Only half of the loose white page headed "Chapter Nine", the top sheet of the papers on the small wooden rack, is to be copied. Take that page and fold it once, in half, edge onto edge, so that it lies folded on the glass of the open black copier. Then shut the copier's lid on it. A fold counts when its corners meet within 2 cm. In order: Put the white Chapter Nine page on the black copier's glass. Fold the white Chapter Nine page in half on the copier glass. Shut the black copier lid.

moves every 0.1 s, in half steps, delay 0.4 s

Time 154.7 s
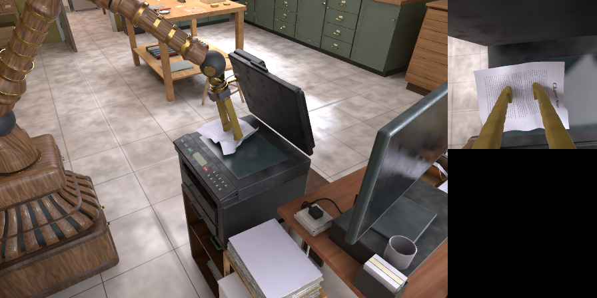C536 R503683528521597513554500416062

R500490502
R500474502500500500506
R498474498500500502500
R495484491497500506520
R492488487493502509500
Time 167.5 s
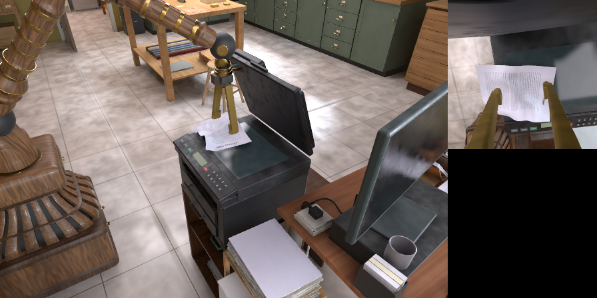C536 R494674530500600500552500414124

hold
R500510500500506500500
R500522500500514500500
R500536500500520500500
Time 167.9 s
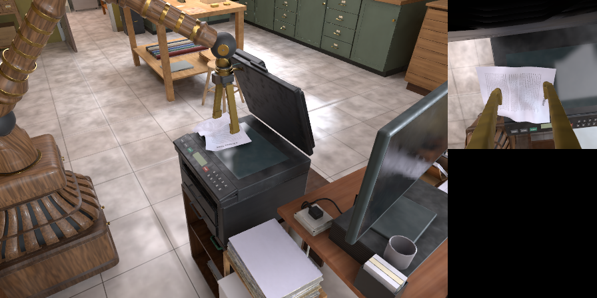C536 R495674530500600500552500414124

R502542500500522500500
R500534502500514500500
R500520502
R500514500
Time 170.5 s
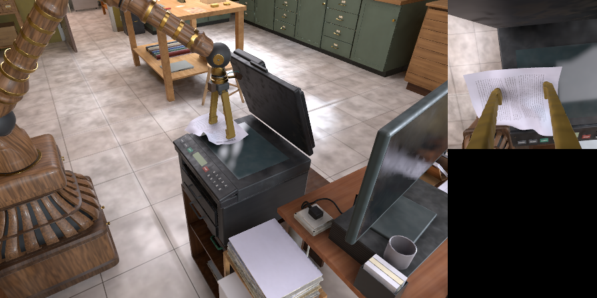C536 R490685538501600499554499416124

hold
R497506504500500500500
R498508502496500497500
R498512500491500495500
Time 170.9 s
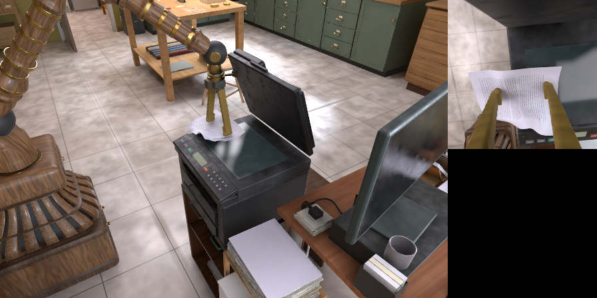C536 R487685544501600499554498416124

R500514500483500492500
R500514500480500487500
R502512498476502485500
R503510496474502482500
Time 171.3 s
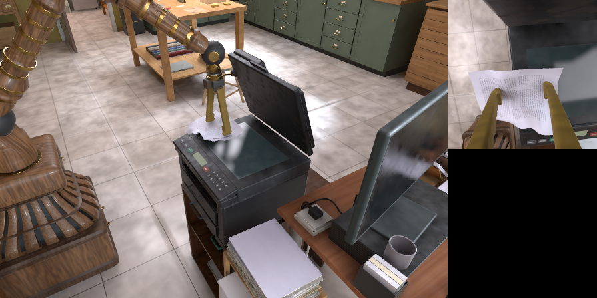C536 R486686544503600495554494416124

R503510496474500482500
R503510496472500482500
R505508495472500482500
R505508495474500484500
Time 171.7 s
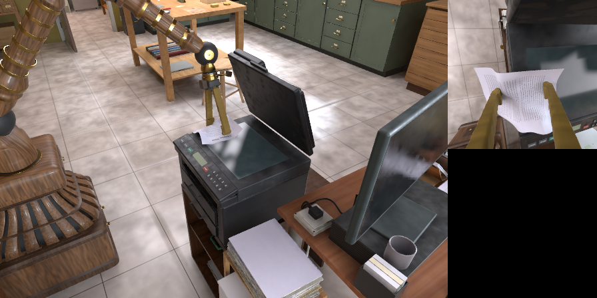C536 R487689544513597479552475418124

R505508493474502484500
R505508495476502485500
R505508495480500487500
R503508496485500490500
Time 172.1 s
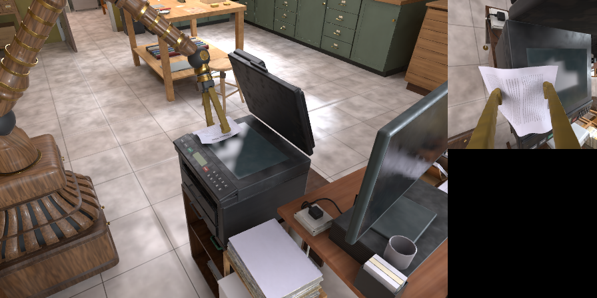C536 R487691543525588460547453425124

R501506496489500492500
R501504496492500497500
R502502500496500499500
hold
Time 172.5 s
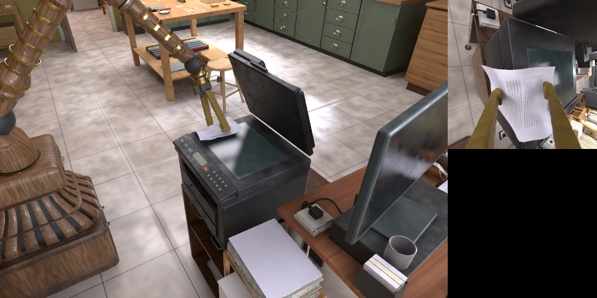C536 R488693542533578447541437434124

R500500500
hold
hold
R500504500
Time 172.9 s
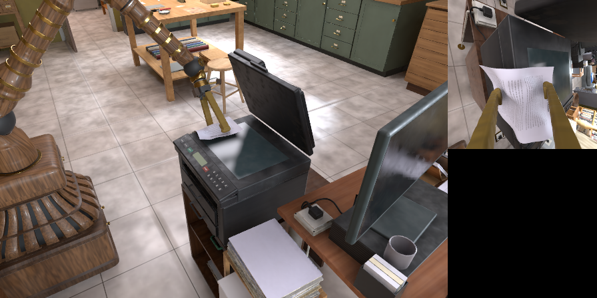C536 R489694541535574443539433437124

R500508500498500498500
R500510498496500497500
R500508498496500497500
R500506498496500497500
R500504498496500497500
R500504498496500497500
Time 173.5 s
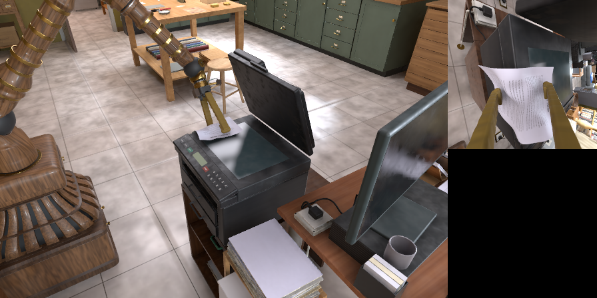C536 R489695541535574443539433437124

hold
R500502500498500500500
hold
hold
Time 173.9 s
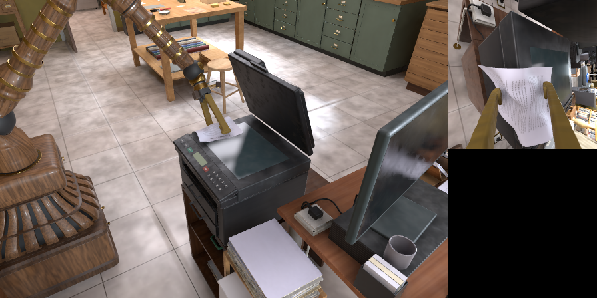C536 R489697540537572441538430439124

hold
hold
hold
hold
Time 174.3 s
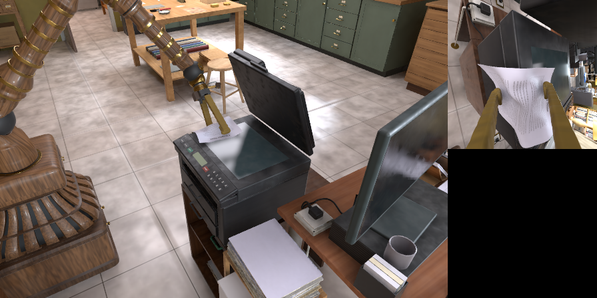C536 R489697540537570439537429440124

hold
R498500498
hold
R500500500
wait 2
R500502498
R503506494
R505510493
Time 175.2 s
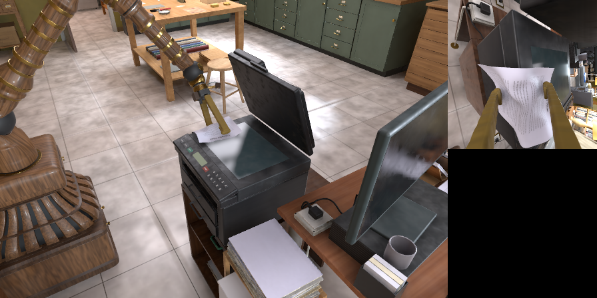C536 R489697540537570439537429440124

R505512493
hold
hold
R501508496
hold
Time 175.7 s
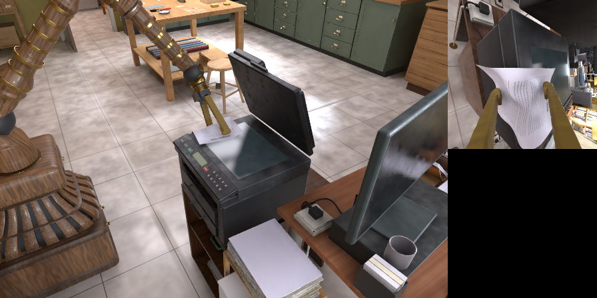C536 R489698540537570439537428441126

R501510496
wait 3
R501508494504500503492
R501506494504500503490
hold
R501504496
hold
hold
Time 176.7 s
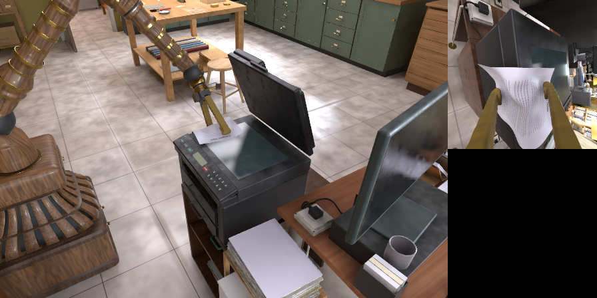C536 R490698539538569439536428441126

R503510492
R503510492502500500490
R501508494
R501508496500498502490
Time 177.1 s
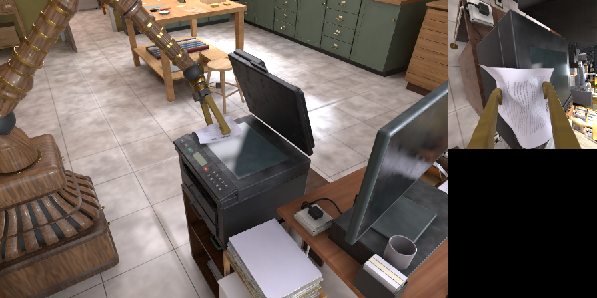C536 R489697540537570439537429440121

R501508494500498502490
R501508494502500500490
R501506496502500500490
R501506496500498502490
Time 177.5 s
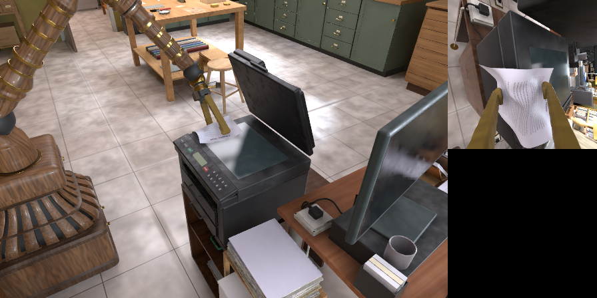C536 R489696540537570439536429440117

R501508494500498502490
R501508494502500500490
R501506496502500500490
R501506496500498502490
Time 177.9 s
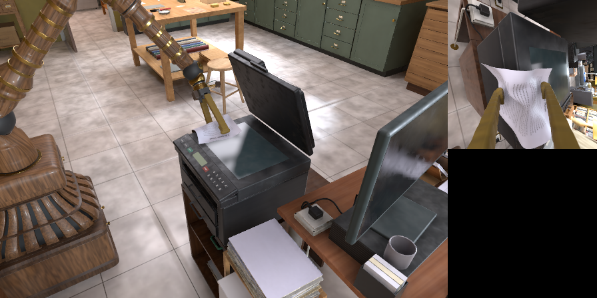C536 R489696541537570439536429440110

R501508496500498502490
R501506494502500500490
R501506496502500500490
R501508496502500502490
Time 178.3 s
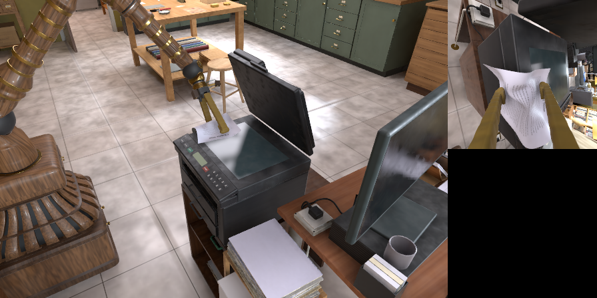C536 R488695541537570439536429440102

R501508496500498502490
R501508496500498500490
R501506496502500500490
R501506496
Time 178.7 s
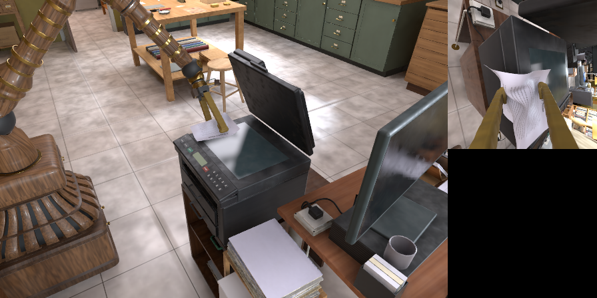C536 R488694542537570439536429440094

R501506496
hold
R501504496
R501504496502500502490
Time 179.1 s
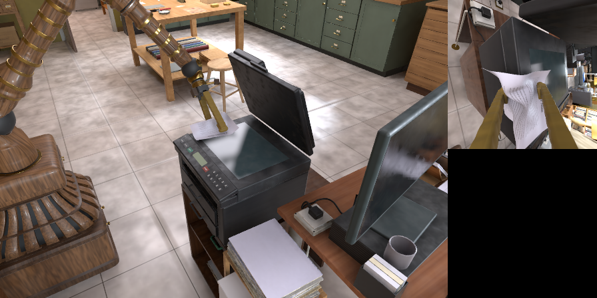C536 R488693543537570439537429440087

hold
R501506494502500500504
R503506494502500500504
hold
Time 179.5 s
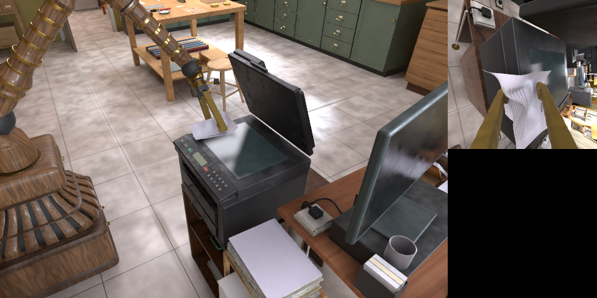C536 R487693543537570439537429440086

hold
hold
hold
hold
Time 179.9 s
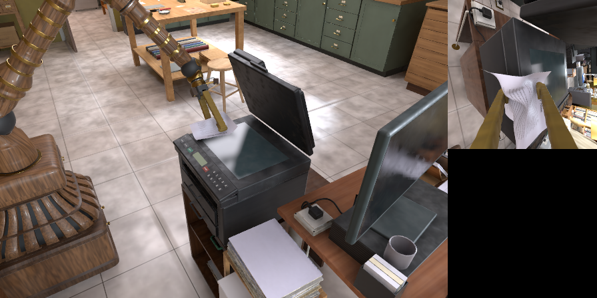C536 R487693543538570439537428441084

R500500500500500500500
hold
R500502498502500500507
R503502496
hold
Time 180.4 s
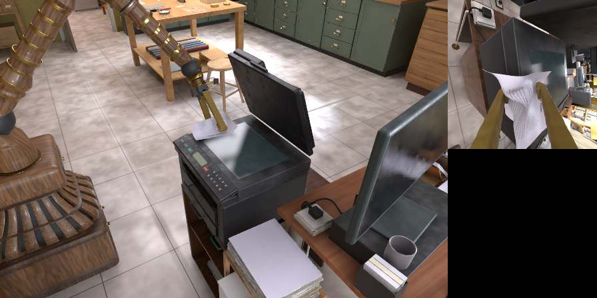C536 R487693543538570439537428441084

R500500500500500500500
hold
R500500498500500500490
hold
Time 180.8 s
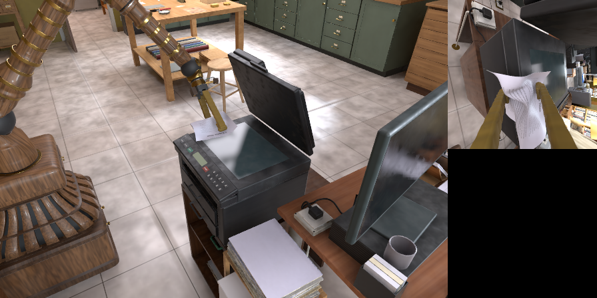C536 R487693544538570439537428441081

R500500498500500500510
R500500500500500500490
hold
R500500498500500500505
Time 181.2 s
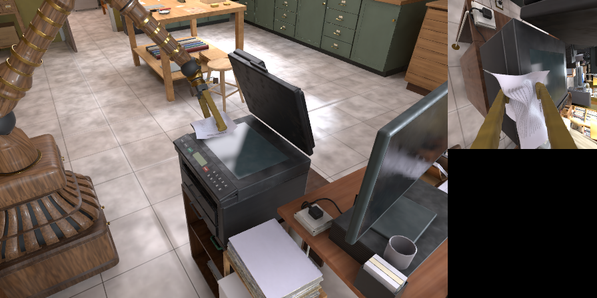C536 R487693544538570439537428441080

hold
R500500500500500500490
R502502498500500500505
R500500500500500500497
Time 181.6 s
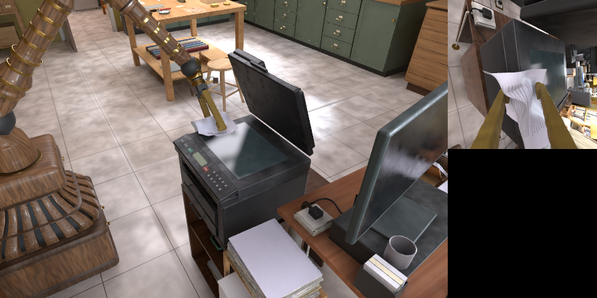C536 R487693544538570439537428441081

R500498502500500500507
R503502496
R505508491502500502500
R504510488
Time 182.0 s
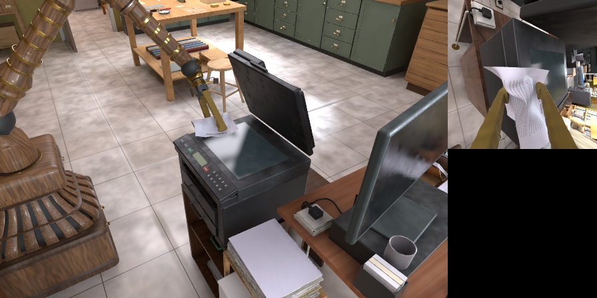C536 R487693544538570439536428441083

R501506494502500500509
R500504498
R503504496500500500508
R503506494
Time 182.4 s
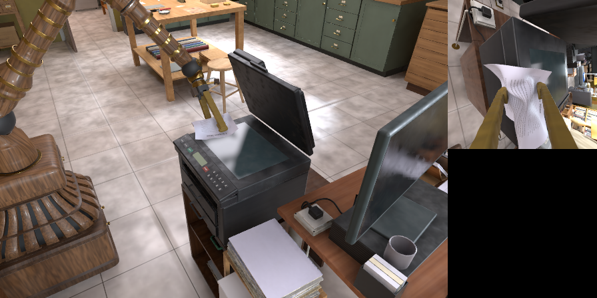C536 R488694543537570439537429440090

R503506492500500500510
R503504494
R503506494502500500509
R503506494
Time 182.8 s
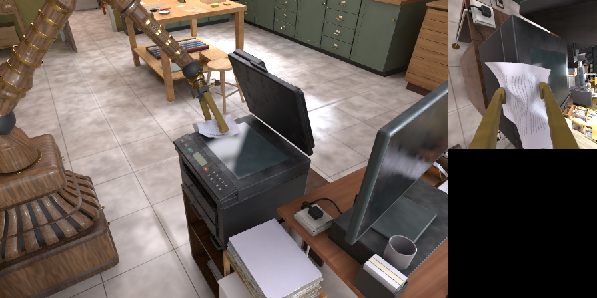C536 R488695542537570439537429440104

R503506494500500500504
R503506494
R505506495
R503506494500500500497
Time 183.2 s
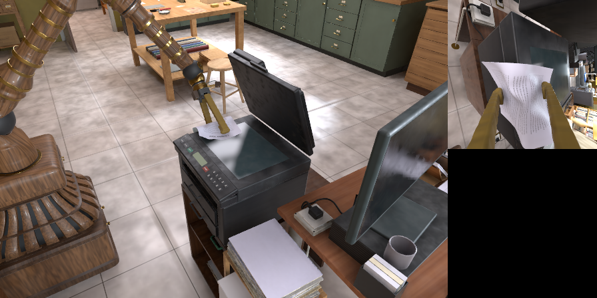C536 R489696541537571440537429440118

R501508496
R501506496504500503510
R500506500507502505500
R499504504511504508500
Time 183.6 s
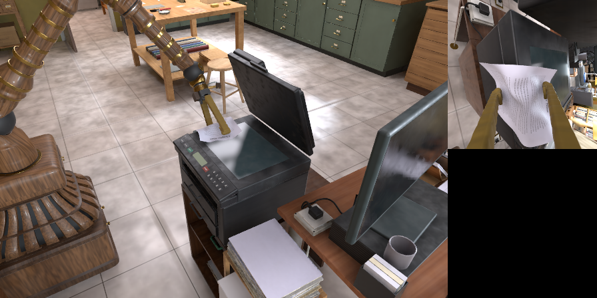C536 R489697540537570439537429440122

R497502506515502508506
R499496506519504507500
R503494508520508503500
R507498509516514498500
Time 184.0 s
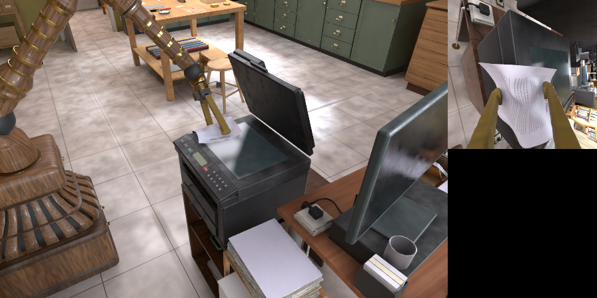C536 R489697540535573441537431438126

R509504507511516493507
R511508508509518491500
R511510506508518489500
R510510503504516486500
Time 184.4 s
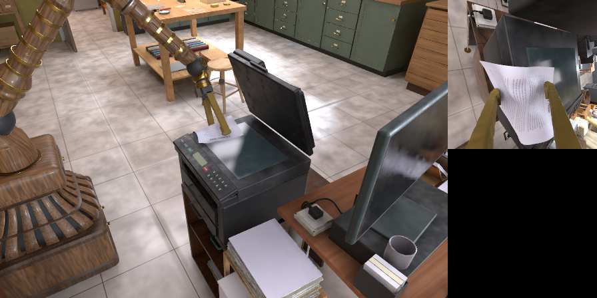C536 R490696541531580449535440428130

R510508503502512488500
R508508501501508490500
R504510501499506492500
R502510500
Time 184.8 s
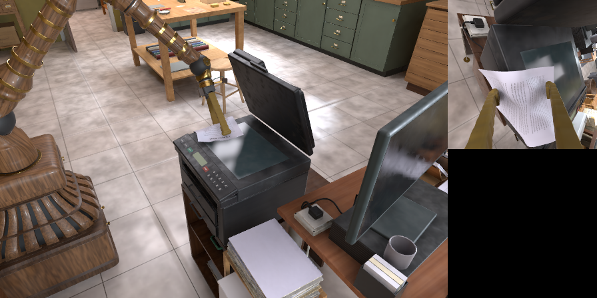C536 R492696543530580448521441422138

hold
hold
hold
hold
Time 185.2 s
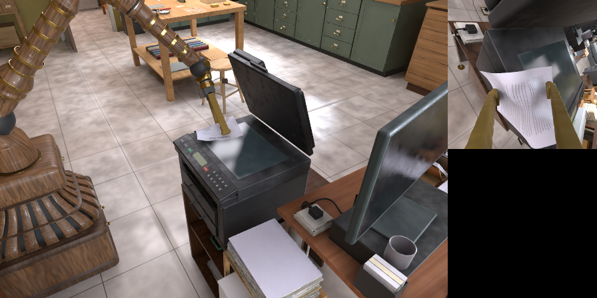C536 R494697543533576444512438422139

R500508498502500498490
R500506498501502496490
R503506496499502496490
hold
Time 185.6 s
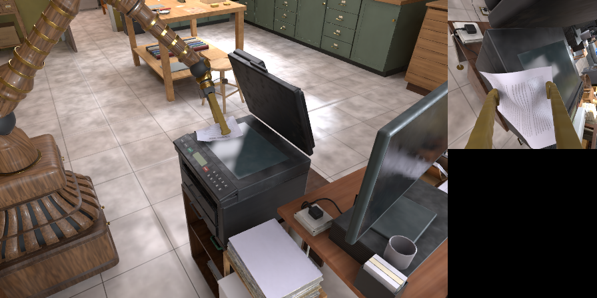C536 R494697543533576444512438423139

R500504498500500498500
R500506498500500498490
R500508498500498500500
R500508498502496502490
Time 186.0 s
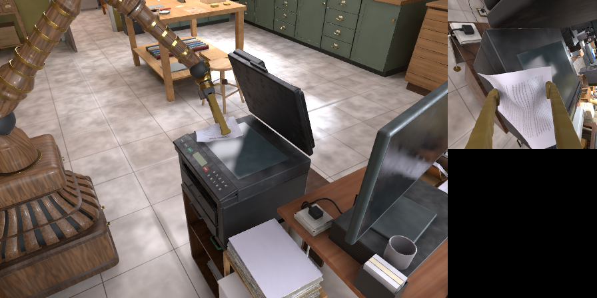C536 R494697542534574441509435424137

R500508498499492506490
R503510496497490508500
R503512496497488510500
R504512497494486511493
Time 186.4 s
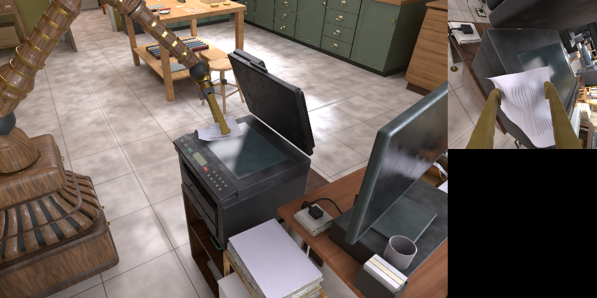C536 R494696542535572440510433426129

R504510497494484511500
R503510496494484513500
R501510494494484513500
R501510496494484513504
